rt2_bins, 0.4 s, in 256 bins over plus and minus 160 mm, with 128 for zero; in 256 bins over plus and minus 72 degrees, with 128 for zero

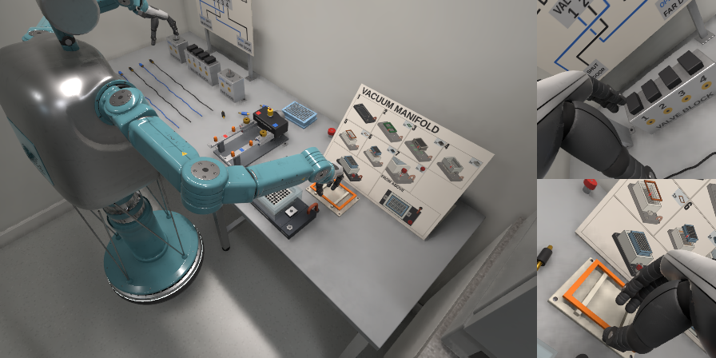R 408 -644 869, -1 0 -100, 99 -12 -1, 30, tips 15 22 125, 21 67 126, 4 67 126. L 530 280 1013, 0 0 -100, -100 0 0, 96, tips 15 12 123, 21 -106 124, 4 -106 125. Base. Camera -162 -914 1636, 48 43 -77, 66 -75 -1

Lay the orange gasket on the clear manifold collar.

0 128 128 118 128 128 128 187 128 131 128 128 128 128 128 127 128 128 128 128 128 128 128 0 128 128 128 128 128 128 128 128 128 128 128 128
